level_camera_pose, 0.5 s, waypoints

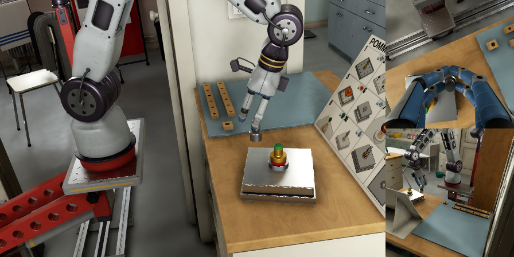R 95 463 860, -33 94 11, 31 0 95, 0, tips 19 -6 146, 18 6 147, -18 17 146, -18 -17 146. Base. Camera 600, -5 48 87, 99 11 0
R524616465467594511531500595000t500500500i500500500m500500500r500500500 B500500500

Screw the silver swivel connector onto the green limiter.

R522607444465594501504500600000t500503499i500495498m500495498r500505498
